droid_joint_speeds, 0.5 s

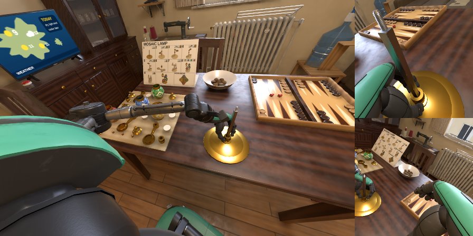R joints 82 64 -38 96 112 -81 -3, 512 -229 346, -10 37 -92, 73 66 19, 96, tips 15 -12 123, 21 106 124, 4 106 125, -13 107 122, -28 104 102. L joints 55 59 -60 121 56 -50 48, 477 85 51, -12 -37 -92, -95 31 0, 27, tips 15 -26 124, 24 -69 125, 6 -67 125, -10 -43 56, -22 -42 51. Torso joints 190. Base. Head 35 37. Camera 153 50 476, 52 46 -72, 57 -81 -11

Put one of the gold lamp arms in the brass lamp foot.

[0.00, 0.00, 0.00, 0.00, 0.00, 0.00, 0.00, 0.00, 0.000, 0.000, 0.000, 0.000, 0.000, 0.000, 0.000, 0.000, 0.000, 0.000, 0.000, 0.000, 0.000, 0.000, 0.000, 0.02, 0.02, 0.02, 0.00, 0.05, -0.02, -0.02, 0.59, 0.000, 0.005, 0.000, 0.000, -0.003, 0.000, 0.000, -0.007, 0.000, 0.000, 0.002, 0.012, 0.001, 0.005, 0.012, 0.000, 0.000, 0.000, 0.000, 0.00, 0.00]
